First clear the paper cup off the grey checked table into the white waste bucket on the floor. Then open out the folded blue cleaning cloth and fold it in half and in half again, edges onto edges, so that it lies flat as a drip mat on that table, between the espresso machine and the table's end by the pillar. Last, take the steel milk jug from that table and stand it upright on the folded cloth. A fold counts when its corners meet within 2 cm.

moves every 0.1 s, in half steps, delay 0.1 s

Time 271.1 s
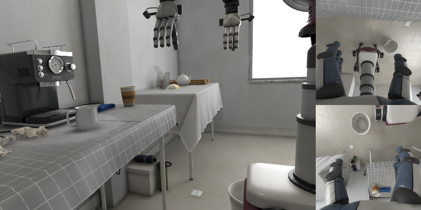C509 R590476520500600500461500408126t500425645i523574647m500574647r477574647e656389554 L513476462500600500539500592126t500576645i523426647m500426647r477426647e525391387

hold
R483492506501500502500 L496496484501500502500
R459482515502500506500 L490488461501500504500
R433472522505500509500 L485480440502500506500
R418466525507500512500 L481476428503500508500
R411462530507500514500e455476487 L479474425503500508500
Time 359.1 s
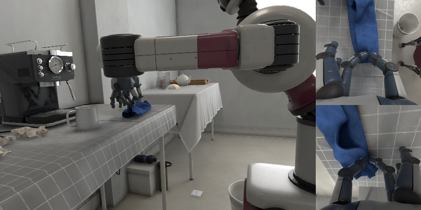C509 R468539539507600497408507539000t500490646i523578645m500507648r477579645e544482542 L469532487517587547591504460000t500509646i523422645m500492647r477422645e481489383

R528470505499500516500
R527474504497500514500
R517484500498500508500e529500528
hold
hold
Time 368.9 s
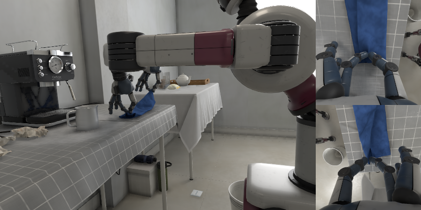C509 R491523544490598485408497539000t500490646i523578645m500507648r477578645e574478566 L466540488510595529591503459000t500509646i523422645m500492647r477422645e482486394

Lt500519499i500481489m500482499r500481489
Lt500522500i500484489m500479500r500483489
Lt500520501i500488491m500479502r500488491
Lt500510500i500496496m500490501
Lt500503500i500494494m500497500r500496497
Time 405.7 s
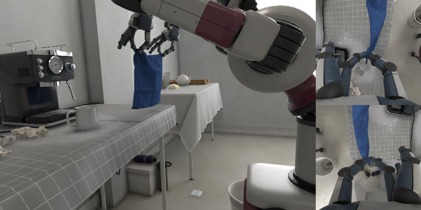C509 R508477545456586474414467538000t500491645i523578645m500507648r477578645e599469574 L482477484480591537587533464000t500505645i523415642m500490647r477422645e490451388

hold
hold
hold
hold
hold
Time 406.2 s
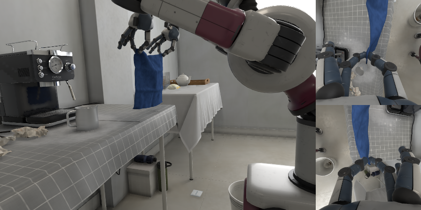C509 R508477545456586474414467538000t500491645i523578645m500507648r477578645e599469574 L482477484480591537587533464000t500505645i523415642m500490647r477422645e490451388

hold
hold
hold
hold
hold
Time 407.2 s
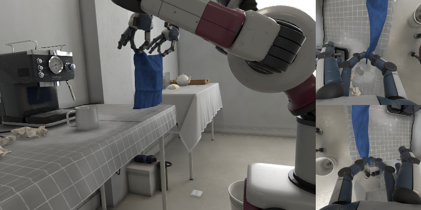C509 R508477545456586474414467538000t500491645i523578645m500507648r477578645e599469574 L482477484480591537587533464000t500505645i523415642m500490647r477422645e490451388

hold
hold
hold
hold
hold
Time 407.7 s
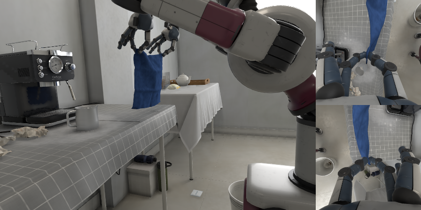C509 R508477545456586474414467538000t500491645i523578645m500507648r477578645e599469574 L482477484480591537587533464000t500505645i523415642m500490647r477422645e490451388

R487520513507500503500 L487520513496498505500
R472540529511502505500 L470542528495498511500
R461556539511504505500 L457558537495498511500
R453558537511504505500 L451560534496496512500
R448558531509502506500 L448556531500498510500
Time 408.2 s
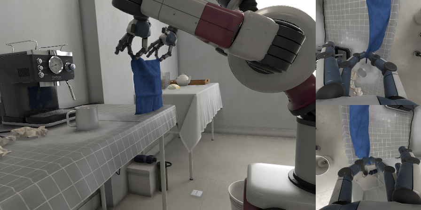C509 R504483549454586478415464537000t500491645i523578645m500507648r477578645e599471574 L478483488476591534586536464000t500505645i523415642m500490647r477422645e489453392

R443556527505500507500e476528500 L445556526503500508500
R440558526503500508500 L441558524503500508500
R439558525503500508500 L439558525503500508500
R442556525504500509500 L440556526503500508500
R441556524504500509500 L442556525506500508500
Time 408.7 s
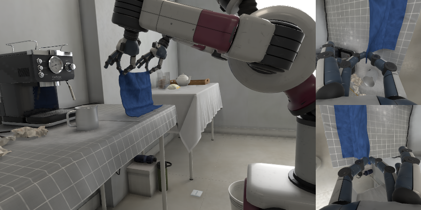C509 R488499558449585484417457536000t500491645i523578645m500507648r477578645e592477574 L461499496469589534583543465000t500505645i523415642m500490647r477422645e487461398

R442558525503502508500 L441558524506500508500
R441558524503502508500 L441558524504500509500
R444560524504500509500e464530490 L444560524504500509500
R445564523504500509500e466534489 L445562523504498509500
R447564522504500509500e468532488 L447564522504500509500
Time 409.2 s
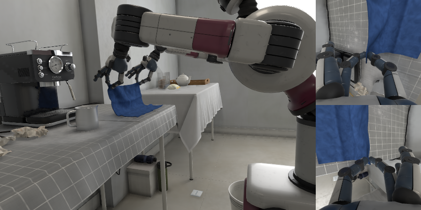C509 R472515564444581486420451534000t500491645i523578645m500507648r477578645e583483571 L446515502463585536580549466000t500505645i523415642m500490647r477422645e486470404

R447566522505500511500e468532488 L448564523506500508500
R449566521505502511500e467534487 L449566521506500508500t500474484
R450564520504502509500 L450564520504500509500
R455554519504500509500 L455554519504500509500
R461546517503500508500 L461546517504500509500
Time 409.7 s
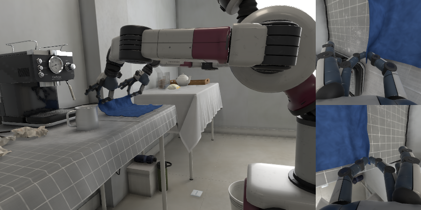C509 R459532570438577489424444533000t500491645i523578645m500507648r477578645e574491567 L432532508457581539576556468000t500505645i523415642m500490647r477422645e487482411

R466540514502502506500 L467540515505500507500
R469532512503502505500 L470532513503498505500
R481518508 L481518508
R493506505501500502500
R500500500 L500500500501500502500
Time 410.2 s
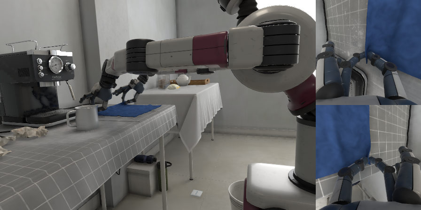C509 R450541573434575490427440532000t500491645i523578645m500507648r477578645e566496563 L424541512453578540574560470000t500505645i523415642m500490647r477422645e490489419

hold
hold
hold
hold
R500498500t500526485m500460472 L500498500
R500496500t500517490i500506497m500471481r500506497 L500496500t500484490i500495497m500530482r500494497
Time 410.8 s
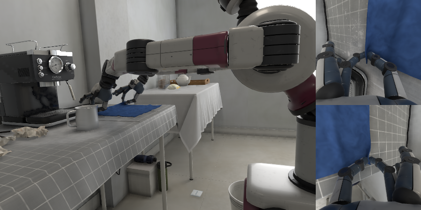C509 R450541573434574491427439532000t500491645i523578645m500507648r477578645e566496563 L424541512452578541573561470000t500505645i523415642m500490647r477422645e490489418

R500494500t500500497i500517490m500494494r500516491 L500494500t500503497i500491494m500508494r500485491
R500494500t500488500i500517490m500511498r500518489 L500494500t500516500i500485489m500492499r500481489
R500496500t500485500i500513491m500514499r500517489 L500496500t500518500i500488490m500488499r500484489
R500496500t500484501i500511491m500515500r500512491 L498496501t500518501i500490492m500486501r500488491
R500494500t500492501i500508493m500508501 L500496500t500509501m500493501
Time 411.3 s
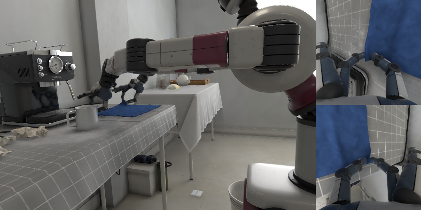C509 R450540574434574491427439532012t500484644i523594636m500514646r477595635e567496563 L424540512452578541573561470012t500515644i523403634m500485646r477403634e490488418

R500494500t500498500m500502500 L500494500t500503500r500493494
R500494500r500503497 L499492498t500499500m500501500r500496496
R502488499t500501500m500499500 L500488500r500496497
R508464497499502496500 L508466497498500497500
R519440492502504489500e503466505 L517444493496500491500
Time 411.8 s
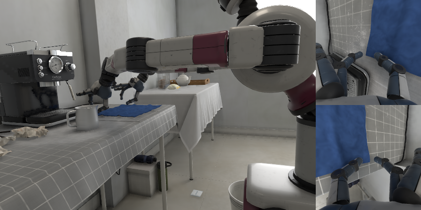C509 R450538573434574491427439532027t500477645i523602629m500522646r477600632e567495563 L424538512452578541573561470027t500523645i523397629m500479647r477399631e490488418

R540436480502504479500 L539438483491500484500r500499499
R559454469500504468500 L560452478484498477500
R570470461501504463500 L574470474478498471500
R576480455500504461500 L582480471479498469500
R578484454501504458500e507470500 L582484468479498469500
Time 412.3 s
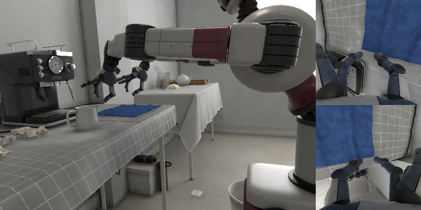C509 R462526568450586494418455534026t500477645i523602629m500521646r477600631e570484565 L436526507465588532582545465026t500523645i523397629m500479647r477397629e490478416

R578486454501506458500e501476497 L582486468476498468500
R578486454501506458500e497476495 L583486469476498468500
R576486455499504460500 L582486468477498470500
R565488460500502464500 L568490472479498473500
R550494470500502471500 L552492481485498479500
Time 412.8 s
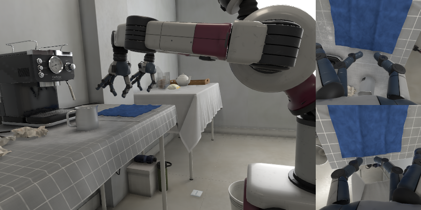C509 R483522556482598496409485538026t500477645i523602629m500521646r477600631e572477565 L458522498490599513591515461026t500523645i523397629m500479647r477397629e490473416

R528496484 L529496490491498487500
R510500493500500493500
hold
R499500498499500498500 L501502502
R501502497 L502506499
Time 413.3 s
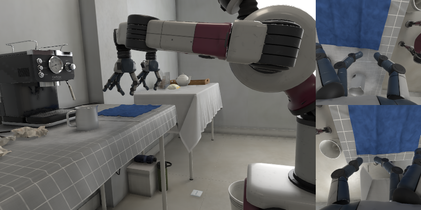C509 R490521552495600497408497539026t500477645i523602629m500521646r477600631e571474564 L465521495499600506592503462026t500523645i523397629m500479647r477397629e491472417

R509520496502500499500 L510524493498504501500
R520542494503502498500 L515544487494506502500
R526554492506502498500e520526515 L517554486494506502500
R527558494506502498500 L515552487496504501500
R520556494503502498500 L510550490497504502500
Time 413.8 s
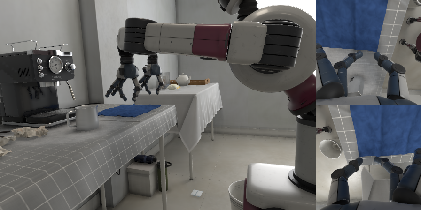C509 R494528550496600499408497540026t500477645i523602629m500521646r477600631e573477566 L468529493499600503591502458026t500523645i523397629m500479647r477397629e489475415

R511550498 L508548494
R504544499 L505546497
R502536499 L501538497
R500522500 L500524500
hold
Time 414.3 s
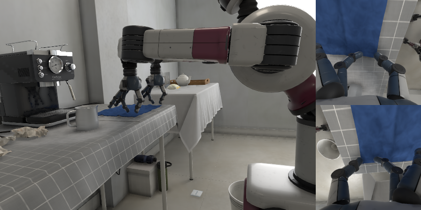C509 R496540550497600500408497540026t500477645i523602629m500521646r477600631e575482568 L469540492498600501590503457026t500523645i523397629m500479647r477397629e488481413

L500500500
hold
hold
R500504500 L500502500
R500506500 L500506500
R500506500 L500508500
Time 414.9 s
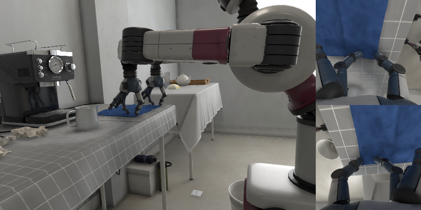C509 R496542550497600500408497540026t500477645i523602629m500521646r477600631e575482568 L470542492498600502590503457026t500523645i523397629m500479647r477397629e488481413

R500506500 L500506500
R500506500 L500504500
L500504500
hold
R500502500
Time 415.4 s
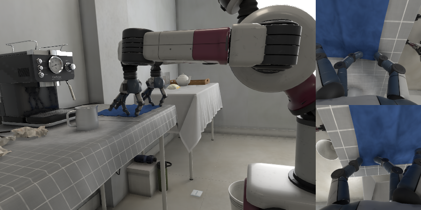C509 R496543550497600500409497540026t500477645i523602629m500521646r477600631e575483568 L470543492498600502590503457026t500523645i523397629m500479647r477397629e488482413

hold
hold
R500504500 L500502500
L500504500
hold
Rm500500501
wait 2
R500506500t500505500m500495500r500502498 Lt500496500m500505500
hold
Rm500495500 Lt500496500m500505500
Rt500504500m500495500r500503497 Lt500496500m500505500
Rt500504500m500495500 Lt500496500m500505500
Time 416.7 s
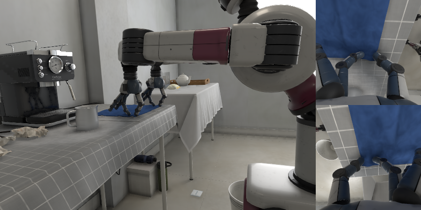C509 R496543550497600500409497540019t500481645i523602629m500518646r477599632e575483568 L470544492498600502590503457020t500520644i523397629m500482647r477397629e488482413

Rt500504500 Lm500505500
Rt500504500m500496500 Lt500496500m500505500
Rt500504500m500496500 Lm500505500
Rt500504500 Lt500496500m500505500
Rt500504500m500496500 Lm500505500
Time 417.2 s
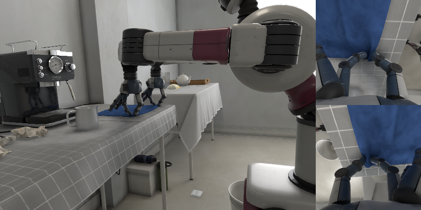C509 R496543550497600500409497540008t500486645i523602629m500512646r477599632e575483568 L470544492498600502590503457007t500514644i523397629m500489646r477397629e488482413

Rt500505500m500495500 Lt500496500m500505500
Rt500505500m500500501 Lm500505500
Rt500501500m500499500 Lt500496500m500506499
Rt500511495i500499502m500484493r500502498 Lt500495500m500501499
Rt500520490i500496503m500470484r500499501 Lm500501499
Rt500526485i500494505m500462475r500496503 Lt500495498m500510496r500501501
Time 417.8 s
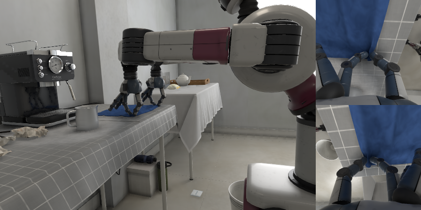C509 R496544550497600500409497540001t500490644i523602630m500508646r477599633e575483568 L470543492498600502590503457002t500511646i523397629m500492647r477397629e488482413

Ri500494505m500465477r500494504 Lt500486493i500503503m500525488r500505504
Ri500494505r500494505 Lt500478487i500506505m500537477r500506505
Ri500493505r500493504 Lt500475485i500507506m500539473r500506505
Ri500493505r500493504 Li500506505r500506505
Ri500493504r500493504 Li500506505r500506505
